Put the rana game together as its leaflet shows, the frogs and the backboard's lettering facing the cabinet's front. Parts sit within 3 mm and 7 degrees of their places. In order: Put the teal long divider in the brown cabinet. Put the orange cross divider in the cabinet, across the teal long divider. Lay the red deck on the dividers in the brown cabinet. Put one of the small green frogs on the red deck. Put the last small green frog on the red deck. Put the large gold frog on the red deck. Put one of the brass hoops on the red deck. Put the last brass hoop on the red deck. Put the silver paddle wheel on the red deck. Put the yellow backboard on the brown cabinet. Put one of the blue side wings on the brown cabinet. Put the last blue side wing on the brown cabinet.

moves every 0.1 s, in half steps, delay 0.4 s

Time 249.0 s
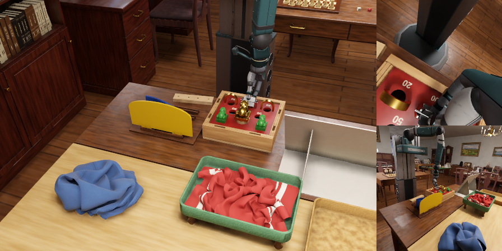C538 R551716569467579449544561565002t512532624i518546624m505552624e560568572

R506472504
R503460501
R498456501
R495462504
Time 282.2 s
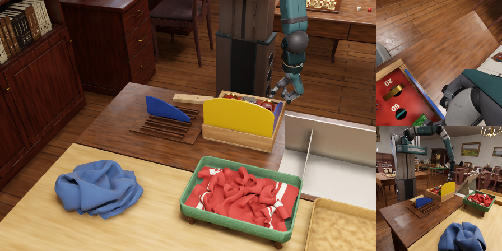C538 R572699538441580511578560483000t517521624i520536570m506536570e566562575

R418460510500602500500
R412466512500608500500
R411472515502610499500
R410474517502610499500
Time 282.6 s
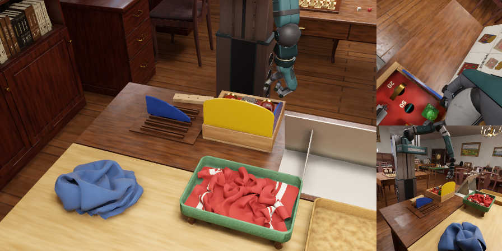C538 R564691539449580530568560458000t516521624i520536570m506536570e561556575

R411482521500610500500
R411486521500610500500
R408490522500610500500
R406492523500608500500
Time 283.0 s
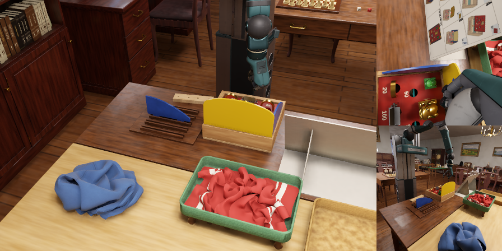C538 R548684543485580558520560422001t516521624i520536570m506536570e547547576

R409500526500608500500
R414508528500608500500
R417520529500608500500
R419528529500606500500
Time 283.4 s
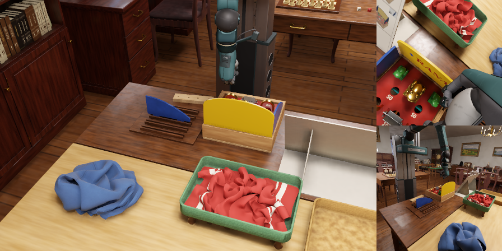C538 R531681547531580551459560431001t516521624i520536570m506536570e531542579

R421534528500604500500
R423536529500604500500
R427538527500602500500
R431536526500602500500
